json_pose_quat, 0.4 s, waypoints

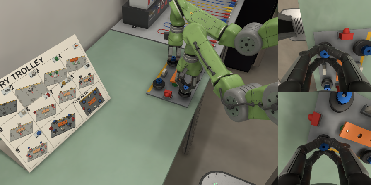R 523 -283 54, 0 0 -100, -36 93 0, 0, tips 20 -6 146, 18 2 145, -18 2 145, -18 -5 146. L 403 -111 55, 0 0 -100, 100 -9 0, 0, tips 20 2 145, 18 -5 147, -18 -1 144, -18 6 146. Base. Camera 235 685 785, 31 -65 -69, -90 -44 0
{"right": {"position": [0.523, -0.283, 0.054], "rotation": [0.001, -0.184, 0.983, 0.001], "gripper": 0.000, "thumb": [0.020, -0.006, 0.146], "index": [0.018, 0.002, 0.145], "middle": [-0.018, 0.002, 0.145], "ring": [-0.018, -0.005, 0.146]}, "left": {"position": [0.403, -0.111, 0.055], "rotation": [0.002, -0.737, -0.676, 0.000], "gripper": 0.000, "thumb": [0.020, 0.002, 0.145], "index": [0.018, -0.005, 0.147], "middle": [-0.018, -0.001, 0.144], "ring": [-0.018, 0.006, 0.146]}, "base": [0.000, 0.000, 0.000]}

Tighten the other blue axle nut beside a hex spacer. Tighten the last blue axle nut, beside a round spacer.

{"right": {"rotation": [0.001, 0.292, 0.956, 0.000], "thumb": [0.018, 0.005, 0.140], "index": [0.018, -0.013, 0.136], "middle": [-0.018, -0.013, 0.137], "ring": [-0.018, 0.014, 0.136]}, "left": {"rotation": [0.003, -0.967, -0.254, 0.002], "thumb": [0.019, -0.008, 0.140], "index": [0.018, 0.016, 0.135], "middle": [-0.018, 0.013, 0.137], "ring": [-0.018, -0.013, 0.136]}}
